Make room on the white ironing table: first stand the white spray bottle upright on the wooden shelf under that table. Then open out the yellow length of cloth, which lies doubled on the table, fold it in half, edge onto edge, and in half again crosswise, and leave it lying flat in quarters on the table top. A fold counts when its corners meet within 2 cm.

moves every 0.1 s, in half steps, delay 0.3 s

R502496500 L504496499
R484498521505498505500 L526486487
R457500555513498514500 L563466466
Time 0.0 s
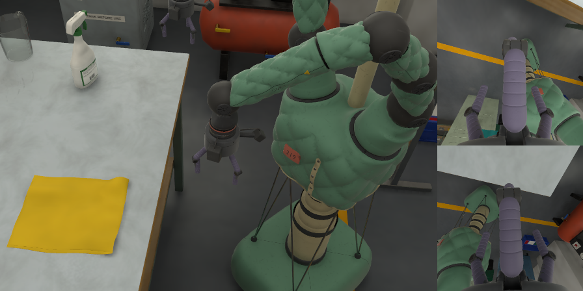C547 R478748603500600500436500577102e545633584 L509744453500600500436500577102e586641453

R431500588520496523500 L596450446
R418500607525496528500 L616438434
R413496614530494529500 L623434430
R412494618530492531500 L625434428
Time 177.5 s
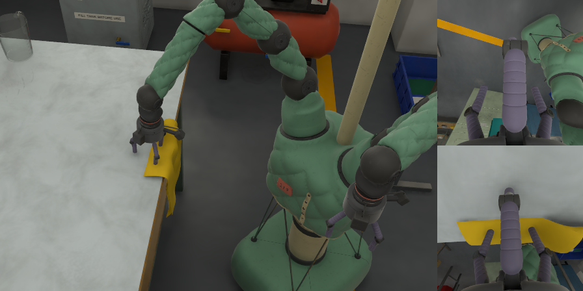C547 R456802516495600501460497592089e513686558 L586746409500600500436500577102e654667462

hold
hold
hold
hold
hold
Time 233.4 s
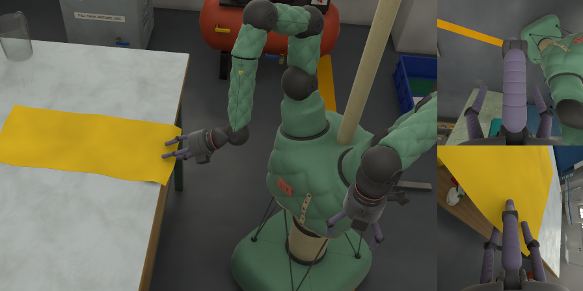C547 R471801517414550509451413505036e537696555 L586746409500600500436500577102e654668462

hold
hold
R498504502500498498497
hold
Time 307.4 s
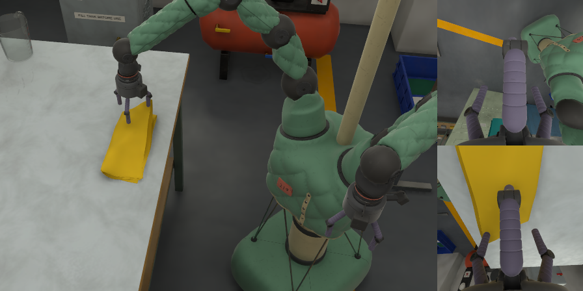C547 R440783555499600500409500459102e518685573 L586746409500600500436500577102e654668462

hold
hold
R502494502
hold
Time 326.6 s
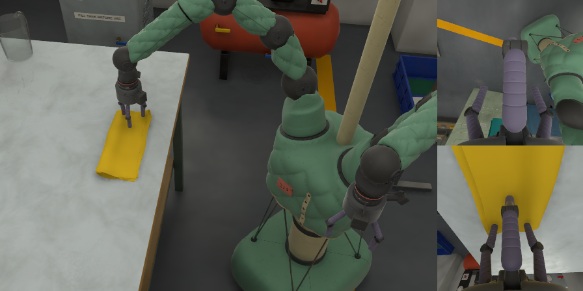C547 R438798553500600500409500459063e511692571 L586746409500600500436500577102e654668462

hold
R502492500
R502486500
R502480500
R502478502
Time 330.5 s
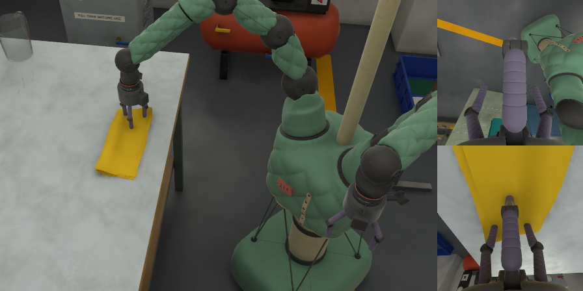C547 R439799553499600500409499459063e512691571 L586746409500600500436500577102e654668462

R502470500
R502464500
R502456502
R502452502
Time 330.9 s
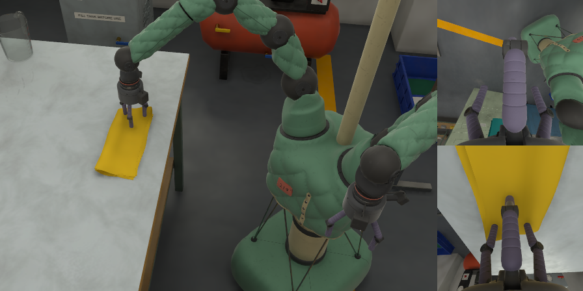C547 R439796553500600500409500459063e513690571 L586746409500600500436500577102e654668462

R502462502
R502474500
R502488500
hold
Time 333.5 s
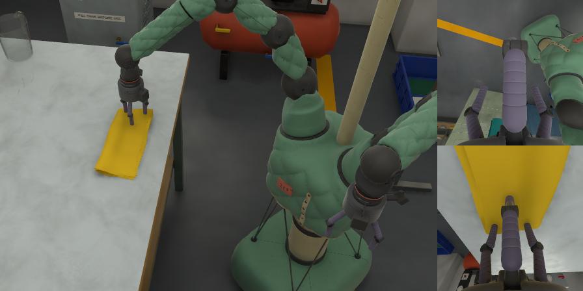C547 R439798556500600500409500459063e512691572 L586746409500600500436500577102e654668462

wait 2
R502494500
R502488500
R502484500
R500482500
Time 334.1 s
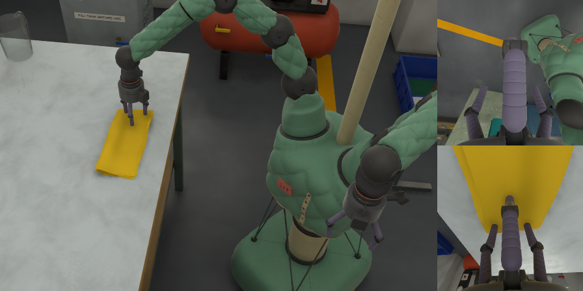C547 R439798556500600500409500459063e512691572 L586746409500600500436500577102e654668462

R500480500
R500480500
R502480502
R502480502
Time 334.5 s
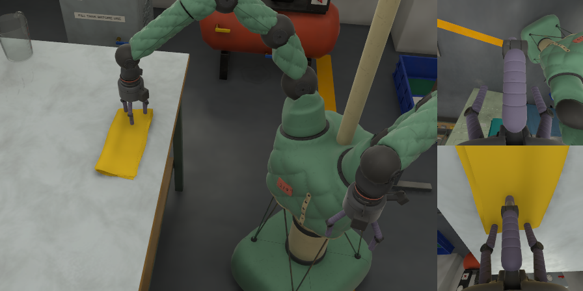C547 R439796556500600500409500459063e513691572 L586746409500600500436500577102e654668462

R504470501
R502458500
R502446500
R502442500
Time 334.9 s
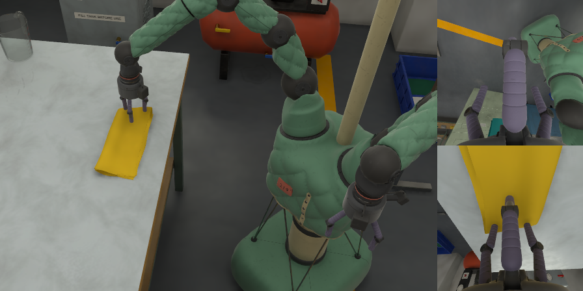C547 R439794556500600500409500459063e514689572 L586746409500600500436500577102e654668462

R502454500
hold
hold
hold
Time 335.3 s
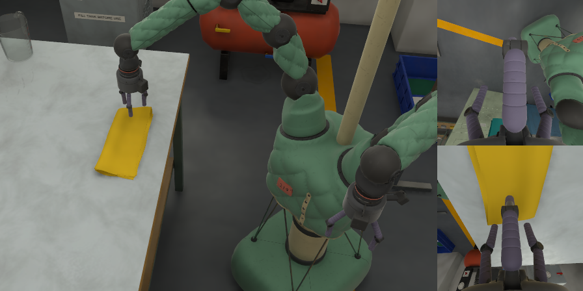C547 R439785556500600500409500459063e516687573 L586746409500600500436500577102e654668462

hold
R522460498500500500525
R542424496500500500539
R566396496
R585394499
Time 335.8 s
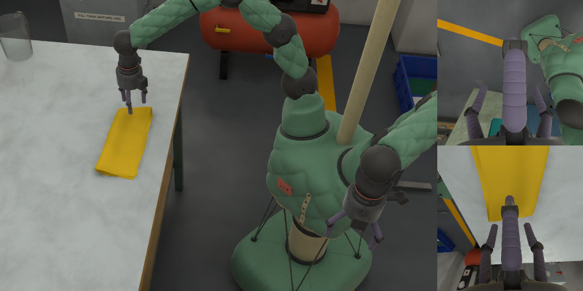C547 R439785556500600500409500459063e517686573 L586746409500600500436500577102e654668462

R602408502
R614420503
R623430506
R627434505
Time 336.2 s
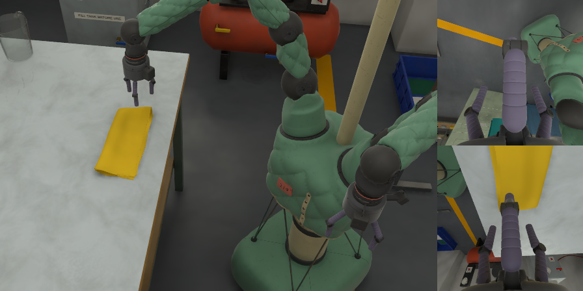C547 R450769556499600500409499459097e531677575 L586746409500600500436500577102e654668462

R629436507
R631438506
R631438506
R625442507
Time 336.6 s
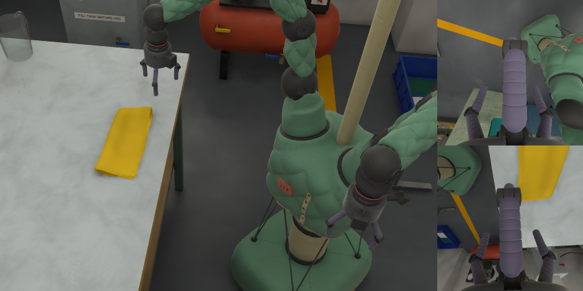C547 R469759557499600500409499459102e550670579 L586746409500600500436500577102e653668462

R592456505
R554474504
hold
hold
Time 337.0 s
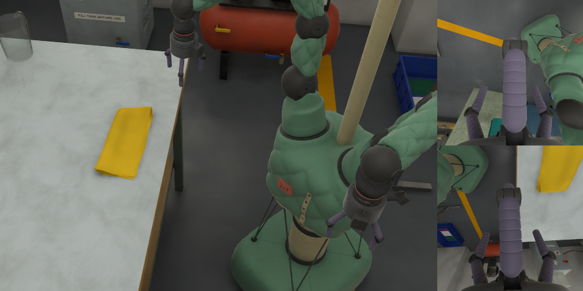C547 R488750558499600500409499459102e569668584 L586746409500600500436500577102e653668462

hold
hold
hold
hold
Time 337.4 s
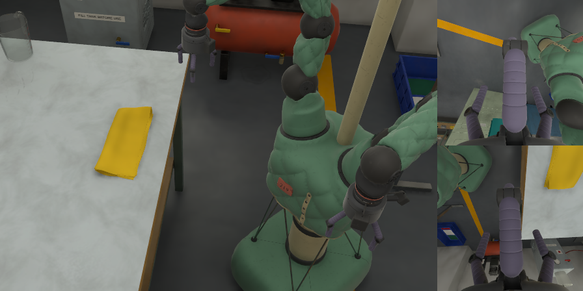C547 R491749558500600500409500459102e572668585 L586746409500600500436500577102e653668462

hold
hold
hold
hold
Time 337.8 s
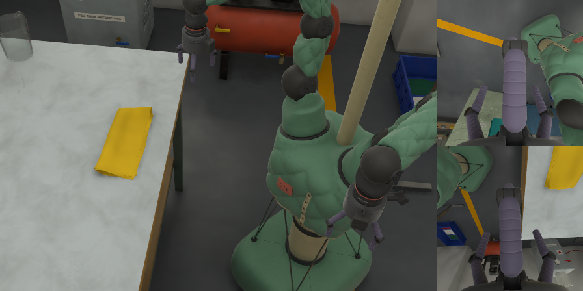C547 R491749558500600500409500459102e572668585 L586746409500600500436500577102e653668462

hold
hold
hold
hold
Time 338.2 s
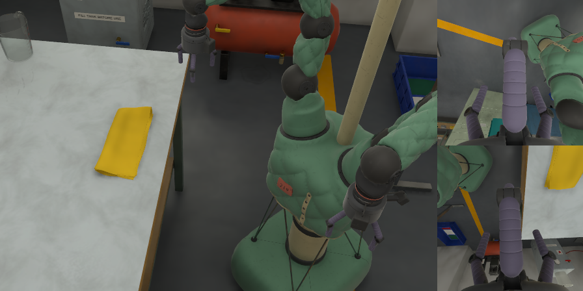C547 R491749558500600500409500459102e572668585 L586746409500600500436500577102e653668462

done
